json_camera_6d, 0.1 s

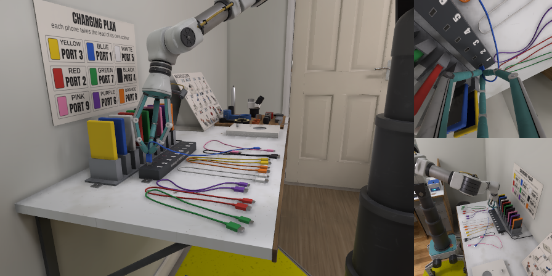R -156 30 729, -14 99 -3, 12 -1 -99, 2, tips 0 -9 200, 6 3 200, -6 2 200. Base. Camera 286, -2 -97 -25
{"arm": {"position": [-0.156, 0.030, 0.729], "rotation": [0.983, 0.140, 0.122, 0.125, -0.013, -0.992], "gripper": 0.002, "thumb": [0.000, -0.009, 0.200], "index": [0.006, 0.003, 0.200], "middle": [-0.006, 0.002, 0.200]}, "base": [0.000, 0.000, 0.000]}

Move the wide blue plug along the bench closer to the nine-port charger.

{"arm": {"position": [-0.156, 0.033, 0.731], "rotation": [0.982, 0.143, 0.124, 0.126, -0.005, -0.992], "gripper": 0.000, "thumb": [0.000, -0.004, 0.197], "index": [0.003, -0.001, 0.198], "middle": [-0.004, -0.001, 0.199]}, "base": [0.000, 0.000, 0.000]}
